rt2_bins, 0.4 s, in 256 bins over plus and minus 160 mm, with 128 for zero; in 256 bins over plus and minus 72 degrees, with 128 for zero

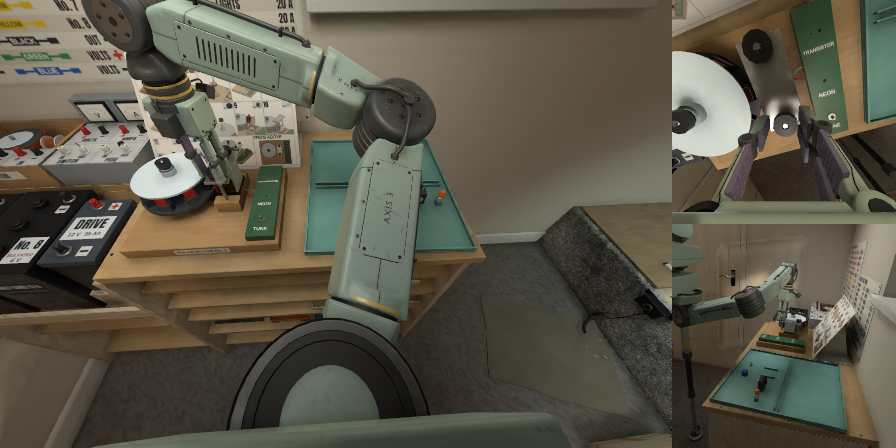R 639 230 151, 0 0 -100, -31 -95 0, 36. Base. Head -3 52. Camera 232 -4 467, 62 -4 -78, -6 -100 0

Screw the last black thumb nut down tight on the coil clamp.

0 128 128 128 128 128 215 219 128 128 128 128 128
